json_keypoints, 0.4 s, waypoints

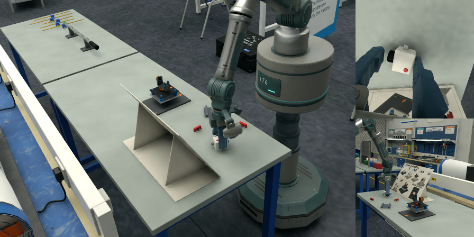R 584 183 29, 0 0 -100, 38 93 0, 67. Base. Camera 1262 1044 915, -41 -72 -56, -83 55 -9
{"arm": {"points": [583.9, 182.5, 149.0, 567.6, 142.4, 28.9, 600.7, 223.3, 29.2]}, "base": [0.0, 0.0, 0.000]}

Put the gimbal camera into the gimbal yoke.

{"arm": {"points": [583.3, 181.1, 148.6, 568.1, 143.3, 28.4, 599.3, 219.6, 28.8]}, "base": [0.0, -0.1, 0.000]}
